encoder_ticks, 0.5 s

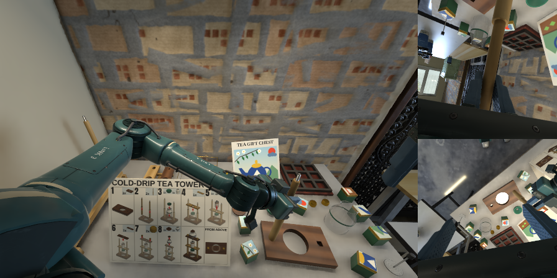R joints 106 44 -70 108 -67 115 -108, 375 -180 504, 0 0 -100, 0 100 0, 110. L joints 81 30 -105 115 11 -46 81, 490 -38 274, 66 -57 -49, 66 76 0, 17. Torso joints 489. Base. Head 27 33. Camera 108 41 677, 74 38 -55, 46 -89 0
3258,2545,1255,3281,1287,3358,820,110,2967,2395,853,3358,2178,1527,2967,17,489,0,0,2048,2357,2427

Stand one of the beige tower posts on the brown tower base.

3258,2545,1255,3281,1287,3358,820,110,2976,2395,853,3362,2196,1523,2961,1,489,0,0,2048,2357,2427
